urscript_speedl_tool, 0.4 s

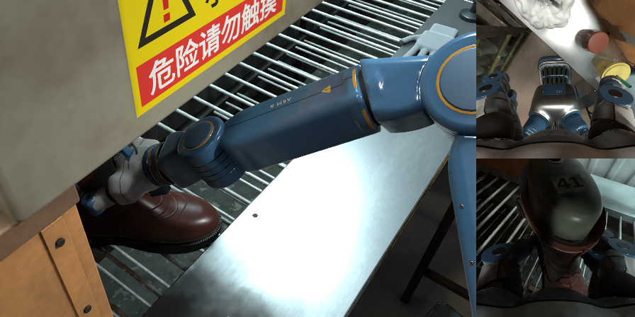R -194 548 498, -80 54 27, 30 -4 95, 59, tips 0 -35 116, 16 45 118, -14 47 118. L -216 354 -133, 0 100 0, -14 0 99, 115, tips 0 72 116, 15 -71 117, -15 -71 117. Camera 682, 2 71 71, 100 -2 0

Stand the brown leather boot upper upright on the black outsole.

speedl(in_tool([0.000, 0.000, -0.012, 0.00, 0.00, 0.00]), a=5) # right
rq_move(19) # right
set_thumb([0.000, -0.066, 0.001]) # right
set_index([-0.005, 0.058, -0.005]) # right
set_middle([-0.003, 0.056, -0.002]) # right
speedl(in_tool([0.000, 0.000, 0.000, 0.00, 0.00, 0.00]), a=5) # left
rq_move(0) # left
set_thumb([0.000, 0.000, 0.000]) # left
set_index([0.000, 0.000, 0.000]) # left
set_middle([0.000, 0.000, 0.000]) # left
